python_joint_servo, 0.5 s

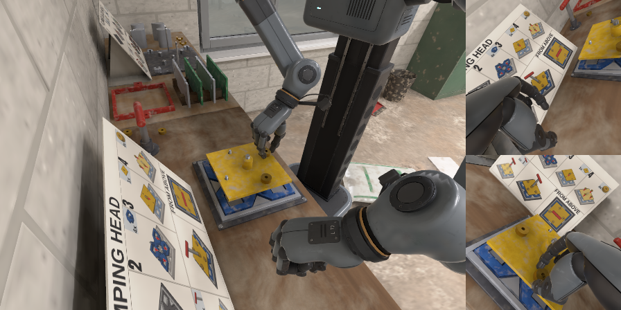R joints 97 20 -122 110 43 -66 142, 466 64 861, 0 0 -100, 99 -14 0, 8, tips 18 29 123, 25 63 124, 6 45 63, -14 43 56. L joints 68 55 -100 40 -20 52 93, 687 327 914, 0 0 -100, -57 82 0, 24, tips 17 -19 124, 26 -74 125, 6 -44 75, -13 -41 66. Torso joints 713. Camera 906 402 1324, -51 -55 -66, -75 66 2
right.servo_j([1.692, 0.340, -2.135, 1.926, 0.756, -1.160, 2.477])
right.gripper.move(0.008)
right.move_thumb(0.018, 0.029, 0.123)
right.move_index(0.025, 0.063, 0.124)
right.move_middle(0.006, 0.045, 0.063)
right.move_ring(-0.014, 0.043, 0.056)
left.servo_j([1.183, 0.963, -1.753, 0.698, -0.354, 0.905, 1.623])
left.gripper.move(0.024)
left.move_thumb(0.017, -0.019, 0.124)
left.move_index(0.026, -0.074, 0.125)
left.move_middle(0.006, -0.044, 0.075)
left.move_ring(-0.013, -0.041, 0.066)
torso.move(0.713)

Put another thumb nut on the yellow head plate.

right.servo_j([1.693, 0.352, -2.158, 1.930, 0.696, -1.121, 2.444])
right.gripper.move(0.011)
right.move_thumb(0.018, 0.028, 0.123)
right.move_index(0.025, 0.065, 0.125)
right.move_middle(0.006, 0.045, 0.064)
right.move_ring(-0.013, 0.042, 0.057)
left.servo_j([1.183, 0.962, -1.754, 0.696, -0.354, 0.906, 1.623])
